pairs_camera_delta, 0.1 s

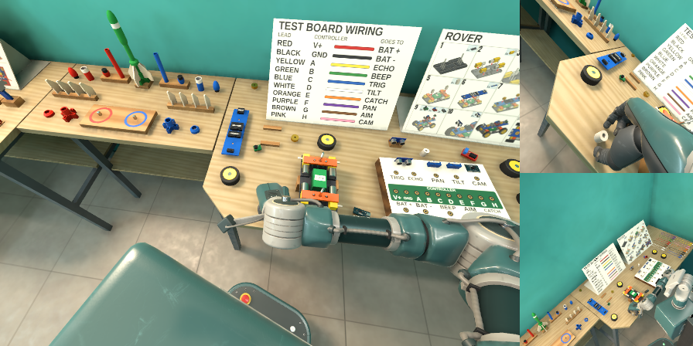R 15 102 608, 0 53 85, -11 -84 53, 20, tips 15 22 125, 15 71 126, 7 43 74, -10 40 66, -21 39 60. Base. Head 28 58. Camera 1354, 0 -52 -85

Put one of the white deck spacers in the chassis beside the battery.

position x=+0 y=+1 z=+2 rotation rx=+0.1 ry=+0.0 rz=+0.0 grip=-1 thumb thumb_x=+0 thumb_y=+0 thumb_z=+0 index index_x=+0 index_y=+0 index_z=+0 middle middle_x=+0 middle_y=+0 middle_z=+0 ring ring_x=+0 ring_y=+0 ring_z=-1 little little_x=+0 little_y=+0 little_z=+0 | base forward=+0 left=+0 turn_left=+0.0
